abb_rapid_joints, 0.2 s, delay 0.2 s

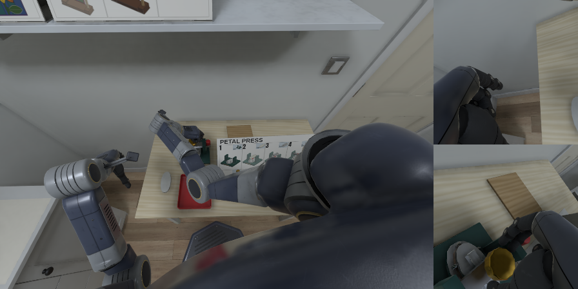R joints -36 48 36 42 -62 -92 102, 559 -129 128, -1 0 -100, 4 -100 0, 49, tips 15 15 124, 24 79 126, 6 78 125, -10 41 66, -22 39 60. L joints -7 13 -2 121 -5 -98 7, 442 156 281, 0 0 -100, -100 0 0, 72, tips 15 12 123, 16 -106 124, 6 -43 74, -10 -40 66, -21 -39 60. Torso joints 760. Base. Head -27 57. Camera 96 -31 788, 49 -25 -84, -46 -89 0
T_ROB_R: MoveAbsJ [-36.1,48.1,35.9,41.6,-62.4,-92.3,102.0], vmax, fine, tool0;
T_ROB_R: g_MoveTo 48.6;
T_ROB_R: Set_thumb [15.1,14.7,124.3];
T_ROB_R: Set_index [24.2,78.7,125.6];
T_ROB_R: Set_middle [6.0,78.0,125.2];
T_ROB_R: Set_ring [-9.8,40.5,66.3];
T_ROB_R: Set_little [-21.5,38.6,59.9];
T_ROB_L: MoveAbsJ [-7.4,13.4,-1.8,121.3,-5.2,-98.1,6.8], vmax, fine, tool0;
T_ROB_L: g_MoveTo 71.8;
T_ROB_L: Set_thumb [15.1,12.3,123.0];
T_ROB_L: Set_index [15.6,-105.5,123.8];
T_ROB_L: Set_middle [6.1,-43.5,74.1];
T_ROB_L: Set_ring [-10.2,-40.0,66.4];
T_ROB_L: Set_little [-21.4,-38.8,59.6];
Set_torso [759.6];
Set_base [0.0,0.0,0.0];
Set_head [-27.1,56.6];

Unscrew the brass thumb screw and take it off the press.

T_ROB_R: MoveAbsJ [-36.8,47.0,35.7,43.7,-61.7,-91.4,99.6], vmax, fine, tool0;
T_ROB_R: g_MoveTo 29.2;
T_ROB_R: Set_thumb [15.1,25.9,124.3];
T_ROB_R: Set_index [23.6,66.6,125.6];
T_ROB_R: Set_middle [6.0,66.9,125.1];
T_ROB_R: Set_ring [-9.8,39.8,65.5];
T_ROB_R: Set_little [-21.4,38.6,60.0];
T_ROB_L: Set_thumb [15.0,12.0,123.1];
T_ROB_L: Set_index [15.7,-105.7,124.2];
T_ROB_L: Set_middle [6.1,-43.5,74.0];
T_ROB_L: Set_ring [-10.2,-40.2,66.2];
T_ROB_L: Set_little [-21.2,-38.8,59.5];
Set_base [-0.1,0.0,0.0];
